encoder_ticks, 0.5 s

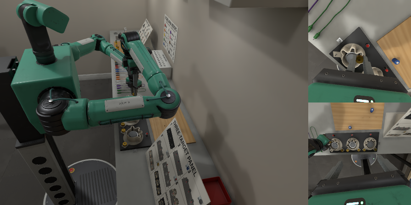R joints 90 12 -67 111 -81 111 -79, 423 31 367, 0 0 -100, 0 -100 0, 110. L joints 77 56 -95 118 76 -80 95, 486 257 92, 0 0 -100, 52 -85 0, 22. Torso joints 686. Base. Camera 215 -825 900, 29 73 -62, 94 -34 3
3076,2180,1281,3312,1123,3311,1150,110,2918,2687,970,3389,2909,1142,3128,22,686,0,0,2048

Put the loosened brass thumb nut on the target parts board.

3075,2180,1280,3312,1123,3310,1151,110,2950,2576,950,3271,2939,1151,2639,0,687,0,0,2048
